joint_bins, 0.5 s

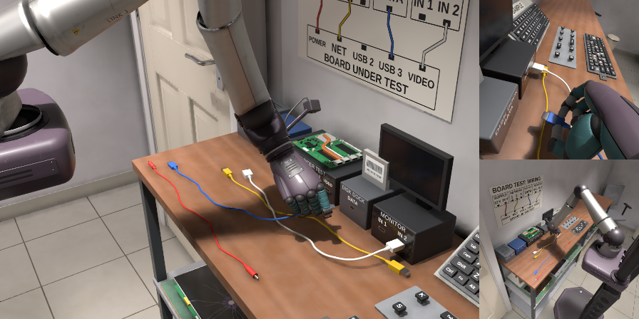R joints 21 67 22 95 80 -57 1, 566 -164 48, 36 -10 -93, -19 -98 4, 5, tips 18 33 106, 18 60 108, 6 45 63, -10 43 55, -22 42 51. Torso joints 852. Base. Camera 45 -872 637, 39 79 -47, 88 -47 -5

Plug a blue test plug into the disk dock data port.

126 139 123 113 111 142 118 0 129 131 126 129 124 125 128 128 128 128 128 128 128 128 128 128 128 128 128
